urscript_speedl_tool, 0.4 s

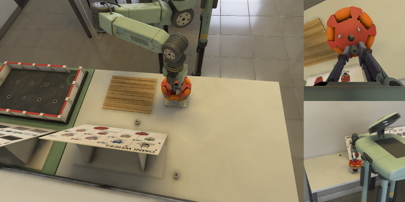R 23 703 441, 0 100 0, 88 0 -47, 22. Base. Camera 838, -10 88 47, 99 12 0

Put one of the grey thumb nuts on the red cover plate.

speedl(in_tool([0.001, 0.000, 0.000, 0.00, -0.01, 2.10]), a=5)
rq_move(254)
set_base([0.000, 0.000, 0.000])
